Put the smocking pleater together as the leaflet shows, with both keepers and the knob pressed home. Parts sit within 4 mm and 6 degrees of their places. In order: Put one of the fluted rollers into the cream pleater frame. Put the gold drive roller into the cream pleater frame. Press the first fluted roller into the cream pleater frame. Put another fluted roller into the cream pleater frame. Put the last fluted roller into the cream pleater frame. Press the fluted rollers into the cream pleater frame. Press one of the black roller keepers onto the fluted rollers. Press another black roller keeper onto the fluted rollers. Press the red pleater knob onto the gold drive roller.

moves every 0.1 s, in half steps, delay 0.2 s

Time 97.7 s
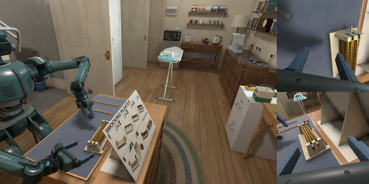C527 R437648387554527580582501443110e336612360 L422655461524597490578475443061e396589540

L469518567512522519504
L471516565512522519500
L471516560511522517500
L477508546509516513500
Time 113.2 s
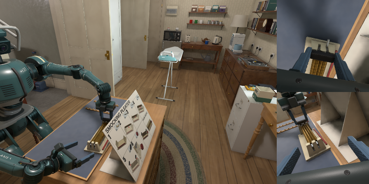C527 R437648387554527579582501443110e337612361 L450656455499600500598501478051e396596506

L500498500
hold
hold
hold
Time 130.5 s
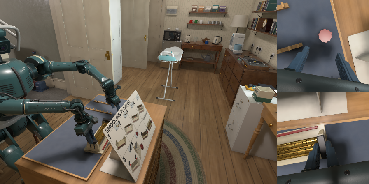C527 R440657408527596495479501402015e356591386 L461658486518597517568501427062e398593528

hold
hold
R499508501500500500517
R499506501
R499504501
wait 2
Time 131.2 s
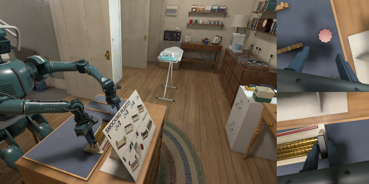C527 R440658408527596495479501402029e356591386 L461658486518597517568501427062e398593528

hold
hold
R500490500 L501502501501502499500
R499478499500500500503 L503506503503504494500
R499470496501500501500 L504510504506506492500
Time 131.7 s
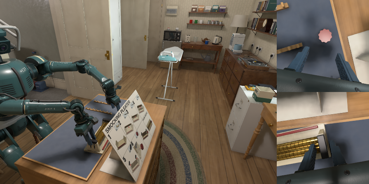C527 R440658408527596495479501402032e356590386 L461658486518597517568501426062e398593528

R499468490503500500490 L505512506506508492500
R498476483507500499500 L505512506505508490500
R497488479514500498486 L504510507506508489500
R497498476516500496500 L503510506507508490500
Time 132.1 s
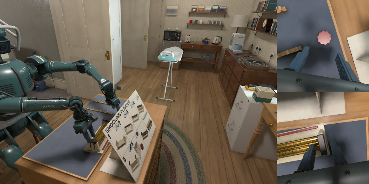C527 R439651406527596497479503402025e354588383 L462660487524595520564500423062e398593530

R495502474516500496493 L504510504507508490500
R494502476516500496500 L505512506507508490500
R494506479516500496500 L505510506506508489500
R498514489517500498500 L505510506505508490500
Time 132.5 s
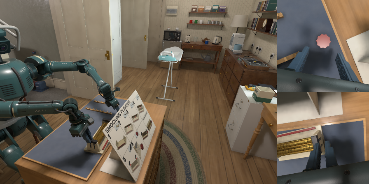C527 R438651401529595508479514403007e350590375 L463662489533592523559499419062e398593531

R503520494517500498500 L505510506506508492500
R506526500516500496500 L505512506507508490500
R506532503516502496493 L504512504507510490500
R505534506516502496500 L504510504506508489500
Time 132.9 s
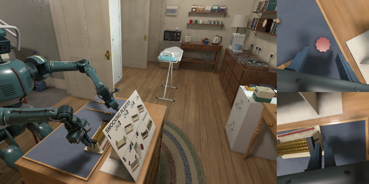C527 R438654398531593520479527406007e348595372 L464664490541588525554499416062e397594532

R507532507516500496500 L507510504506508489500
R507532507516500496500 L505510506507508490500
R505536509513500496500 L504510504506508492500
R503540509 L504510504506508492500
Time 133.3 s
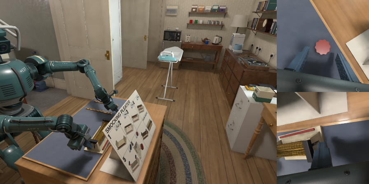C527 R440661400534589530480538410000e348602372 L466667491550583526548499412062e397594533

R501538507 L505510506506508489500
R503530506 L504508504506506492500
R501520504 L503506503503504494500
R500510503
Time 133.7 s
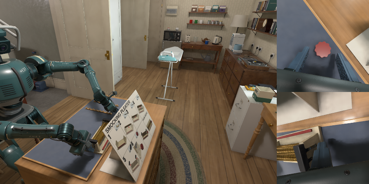C527 R440669401535587534480542412000e348608373 L466669492557578527543500410062e397595534

hold
hold
hold
L503504503500500500503
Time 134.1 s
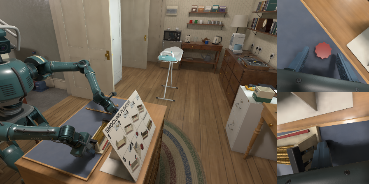C527 R440671402535587534480542412000e348608374 L467669492559576527542500409062e397595534

L507510504500500500495
L511516506
L512518508500500500494
L511514506
L508508503
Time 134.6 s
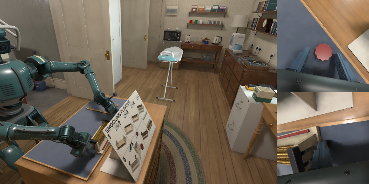C527 R440671402535587534480542412000e348608374 L468671493559576527542500409057e397596533

L504504502
hold
hold
hold
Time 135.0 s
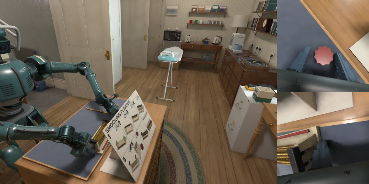C527 R440671402535587534480542412000e348608374 L470674494559576527542500409057e397598533

L500500500500500500460
L500498500500500500460
L500498500500500500460
L499498499500500500460
L500500500500500500490
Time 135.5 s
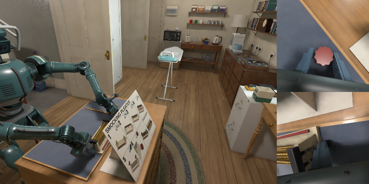C527 R440671402535587534480542412000e348608374 L470673494559576527542500409038e397598533

L500500500500500500490
L500500500500500500490
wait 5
L500490500499500501500
L499478499496498504500
L499470496490496507500
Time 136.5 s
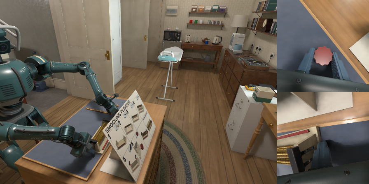C527 R440671402535587534480542412000e348608374 L470673494559576527542500409038e397598533

L497468494487494507500
L496476493484494509500
L496484490481494512500
L496490490480492513500
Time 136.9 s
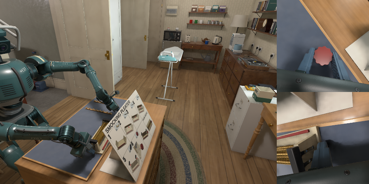C527 R440671402535587534480542412000e348608374 L469667493554581522545495411038e397594536

L495490488480492513500
L495490488478492512500
L495490488477492513500
L492492488478492515500
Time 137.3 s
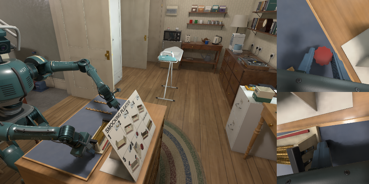C527 R440671402535587534480542412000e348608374 L468664491545589512550486415038e397594539

L492492486480492513500
L492494486478492512500
L493496487478492512500
L493498487480492513500
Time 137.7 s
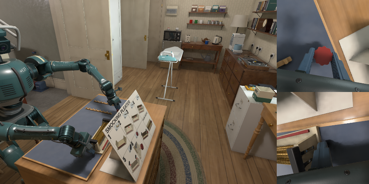C527 R440671402535587534480542412000e348608374 L467663488535594500557478421038e396595541

L492498486480492513500
L491500484478492512500
L491502484478492512500
L492500486480492513500
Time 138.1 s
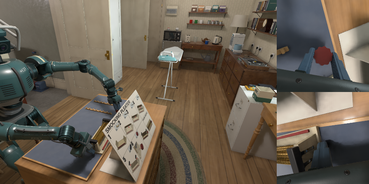C527 R440671402535587534480542412000e348608374 L465662485526596486565472429038e396598542

L491500484480492513500
L491502484480492513500
L492502486478492512500
L491504484478492512500
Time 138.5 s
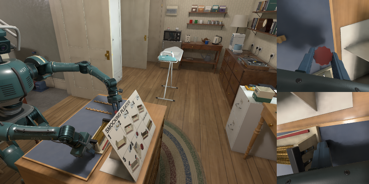C527 R440671402535587534480542412000e348608374 L463663481518594472572468438038e395600543

L491504484478492512500
L492504486480492513500
L493504487480492513500
L489504485478492512500
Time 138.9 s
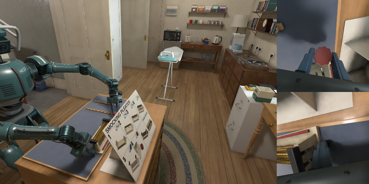C527 R440671402535587534480542412000e348608374 L461663478511590458578466448038e395604545

L491506484478492512500
L491508484478492515500
L492508483478492515500
L491510484478492512500
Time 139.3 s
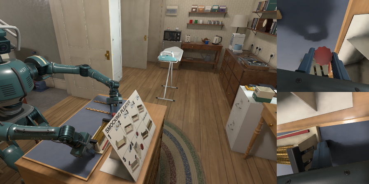C527 R440671402535587534480542412000e348608374 L459665475506583445585467459038e394609546

L491510484478492512500
L492510486478492512500
L492510483478492512500
L492508477481492512500
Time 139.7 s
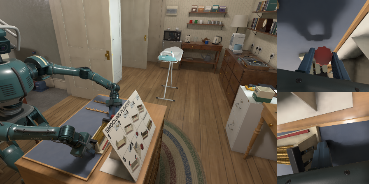C527 R440671402535587534480542412000e348608374 L457667472502575434590469468038e393613546

L493506471484494509500
L492506474490496507500
L496502481493498504500
L497500491
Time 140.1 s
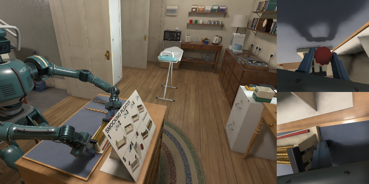C527 R440671402535587534480542412000e348608374 L456669466500564423594474478038e392619544

hold
L500500500
hold
hold
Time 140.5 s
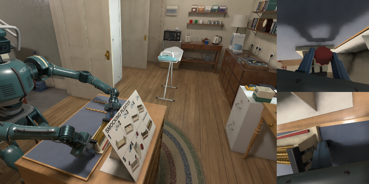C527 R440671402535587534480542412000e348608374 L455669464499562422594474479038e392620544

R501500501 L500500500
R501500504
R501500507
R501500507
R501500507
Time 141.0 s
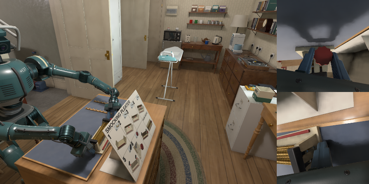C527 R440671403535587534480542412000e349608374 L455669464499562422594474479038e392620544

R501500507
R501500507
R503500509
R500500500
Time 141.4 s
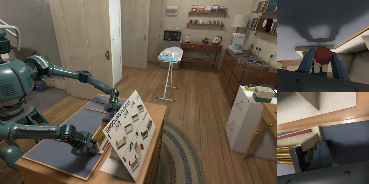C527 R441671403535588533480542411000e349608374 L455669464499562422594474479038e392620544

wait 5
L499500499
L499500496
L499500496
L499500493
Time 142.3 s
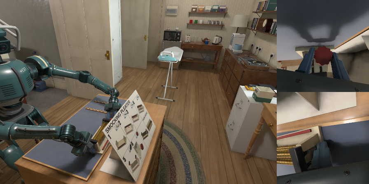C527 R441671403535587534480542412000e349608374 L455669464499562422594474479038e392620544

L499500493
L499500493
L499498493
L499498493
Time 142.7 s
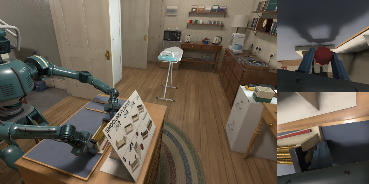C527 R441671403535587534480542412000e349608374 L455669463499562422594474479038e392620543

L497500494
L497500491
L497502494
L497500494
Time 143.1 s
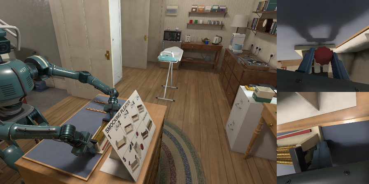C527 R441671403535587534480542412000e349608374 L454669461499562422594474479038e392620543

L497500494
L499500493
L499500493
L500500494
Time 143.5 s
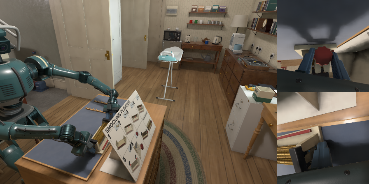C527 R441671403535587534480542412000e349608374 L454669460499562422594474479038e392620542

L500500494
L499500493
hold
hold
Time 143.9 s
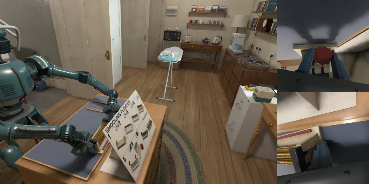C527 R441671403535587534480542412000e349608374 L454669459499562422594474479038e392620541

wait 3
L499502496
hold
L499502493
L497502491
R500500500503500500500 L498502489
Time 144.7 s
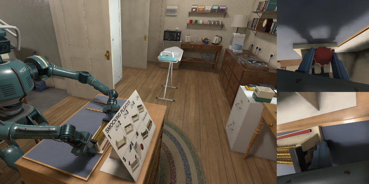C527 R441671403535587534480542411000e349608374 L454669458499562422594474479038e392620541

hold
hold
hold
L497502491500500500522
L497502494
